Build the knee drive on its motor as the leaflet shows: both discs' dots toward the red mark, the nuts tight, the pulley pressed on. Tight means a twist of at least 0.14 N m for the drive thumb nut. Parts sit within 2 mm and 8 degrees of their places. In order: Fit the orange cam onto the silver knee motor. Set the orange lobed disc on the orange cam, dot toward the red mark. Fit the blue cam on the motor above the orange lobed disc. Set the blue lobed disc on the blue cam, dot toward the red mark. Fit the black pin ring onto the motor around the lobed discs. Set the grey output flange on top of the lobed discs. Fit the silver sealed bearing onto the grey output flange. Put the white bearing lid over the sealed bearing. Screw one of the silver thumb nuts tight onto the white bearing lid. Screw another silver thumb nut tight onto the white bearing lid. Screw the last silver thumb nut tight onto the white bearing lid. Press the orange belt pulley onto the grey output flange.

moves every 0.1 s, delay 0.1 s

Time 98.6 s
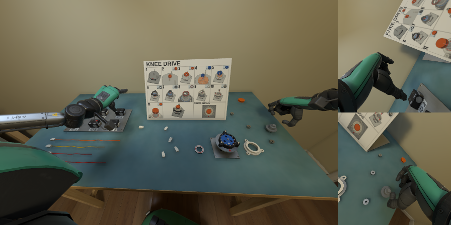C543 R612592333500600500479500598022t517521607i517573608m506544575r490540566l478539560e619533226 L435579362494571570449558437069t515512623i515399625m507457575r490460566l479461560e376517258 E522536

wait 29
R503507501500494501500
R505514502500488501500
R505518502500486500500
R504518502500488500500
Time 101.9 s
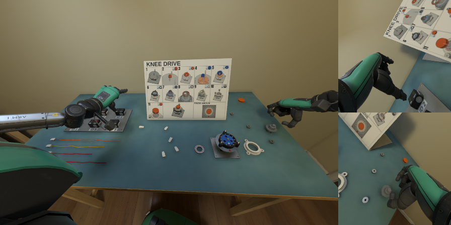C543 R613595333500600500471500596022t517521607i517573608m506544575r490540566l478539560e618535228 L435579362494571570449558437069t515512623i515399625m507457575r490460566l479461560e376517258 E522536

R502518501500493500500
R501518500
R500517500e498504503
R500515500e499503502
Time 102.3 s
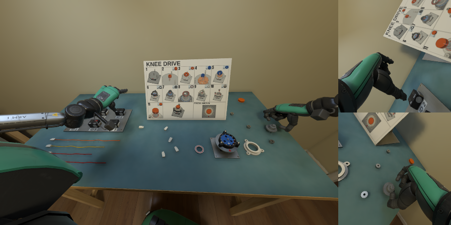C543 R614603334500600499460500592022t517521607i517573608m506544575r490540566l478539560e617540231 L435579362494571570449558437069t515512623i515399625m507457575r490460566l479461560e376517258 E522536

R501509500e499502501
R500505499
R500499500
hold
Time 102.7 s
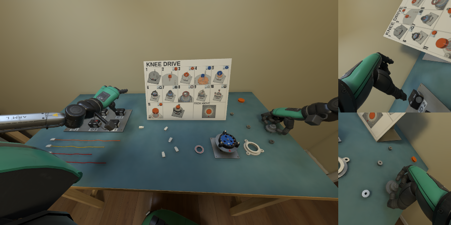C543 R614607334500600500460500592022t517521607i517573608m506544575r490540566l478539560e616541232 L435579362494571570449558437069t515512623i515399625m507457575r490460566l479461560e376517258 E522536

hold
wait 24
Rt500501500i500499500
R500499500t501505500i501495500
R500499499
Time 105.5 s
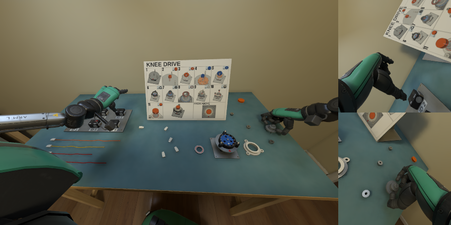C543 R614608334500600500460500592022t517521607i517572608m506544575r490540566l478539560e617541232 L435579362494571570449558437069t515512623i515399625m507457575r490460566l479461560e376517258 E522536

Ri501495500
Rt500502500i500495500
Ri500495500
Rt500502500i500495500
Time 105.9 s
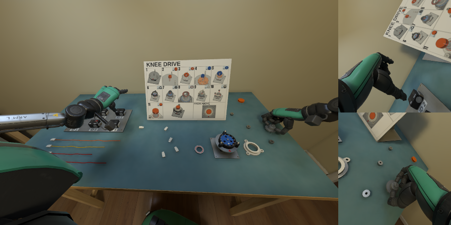C543 R614607334500600500460500592014t517526607i518567608m506544575r490540566l478539560e617541232 L435579362494571570449558437069t515512623i515399625m507457575r490460566l479461560e376517258 E522536

Rt500503500i501495500
Rt500500499i500499500
Rt500502498i501497498m500500499r500500499l500500499
Rt500505497i501494496m500500497r500500497l501500497
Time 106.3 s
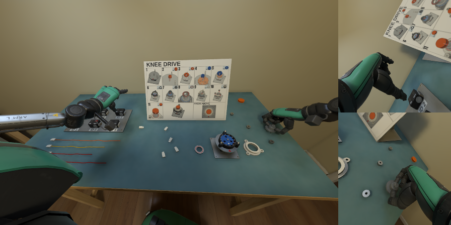C543 R614607334500600500460500592012t517527607i518563609m506544575r490540566l478539560e617541232 L435579362494571570449558437069t515512623i515399625m507457575r490460566l479461560e376517258 E522536

Rt500508498i501493496
Rt501506498m500500497r500500497
R500499500t501507498i502492497m500500497r500500497l501500498
Rm500500497l501500498
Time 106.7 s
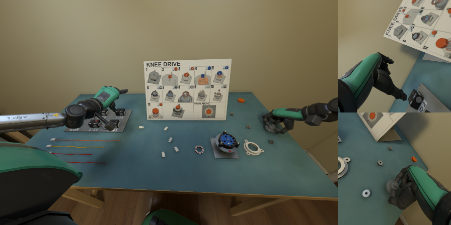C543 R614607334500600500460500592009t517529606i518563608m506544571r490540563l479539557e617541232 L435579362494571570449558437069t515512623i515399625m507457575r490460566l479461560e376517258 E522536

Rm500500497r500500497l500500498
Ri501491496m500500497r500500497l500500498
hold
Rm500500497r500501497l500501498
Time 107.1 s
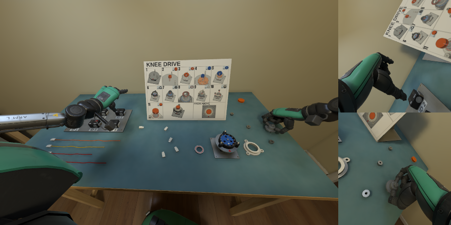C543 R614607334500600500460500592009t518529607i518563608m506544567r490540559l479539554e617541232 L435579362494571570449558437069t515512623i515399625m507457575r490460566l479461560e376517258 E522536

hold
Rm500500497l500501498
hold
Rm500501498r499501499l500501499
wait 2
